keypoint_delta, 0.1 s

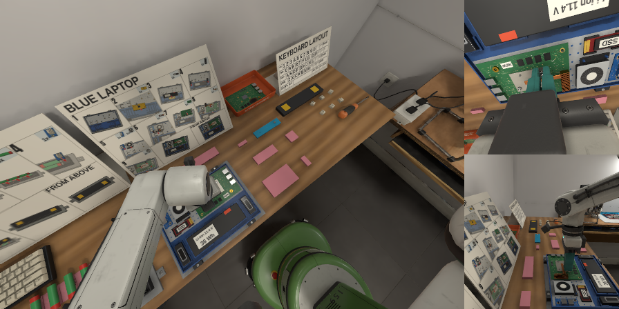R -83 525 59, -1 100 0, -84 0 -54, 7. Base. Head -35 68. Camera 568, 0 93 38, 100 0 0

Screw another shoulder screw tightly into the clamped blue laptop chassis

R500501500513500508490501493 B500500500
